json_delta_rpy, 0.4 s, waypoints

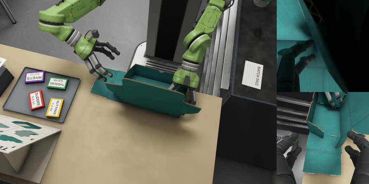R 503 -154 101, 5 79 -61, 97 10 21, 104, tips 18 -60 146, 18 60 147, -18 60 147, -18 -60 147. L 576 130 38, 73 -2 -68, 3 100 0, 34, tips 19 25 147, 18 -25 146, -18 -24 146, -18 25 147. Base. Camera 965 71 841, -45 -11 -88, -27 96 2

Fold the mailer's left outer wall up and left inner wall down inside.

{"right": {"position": {"x": 9.7, "y": 0.3, "z": -25.1}, "rotation": {"roll": 8.7, "pitch": 5.7, "yaw": -1.3}, "grip": 1.00, "thumb": {"thumb_x": 0.0, "thumb_y": -10.7, "thumb_z": 1.0}, "index": {"index_x": 0.0, "index_y": 13.7, "index_z": 0.0}, "middle": {"middle_x": 0.0, "middle_y": 13.6, "middle_z": 0.0}, "ring": {"ring_x": 0.0, "ring_y": -14.7, "ring_z": 0.0}}, "left": {"position": {"x": -0.1, "y": 0.1, "z": -0.2}, "rotation": {"roll": 0.0, "pitch": 0.1, "yaw": 0.0}, "grip": 0.26, "thumb": {"thumb_x": 0.0, "thumb_y": -0.1, "thumb_z": 0.1}, "index": {"index_x": 0.0, "index_y": 1.5, "index_z": 0.2}, "middle": {"middle_x": 0.0, "middle_y": 0.3, "middle_z": -0.3}, "ring": {"ring_x": 0.0, "ring_y": -1.0, "ring_z": -0.5}}}
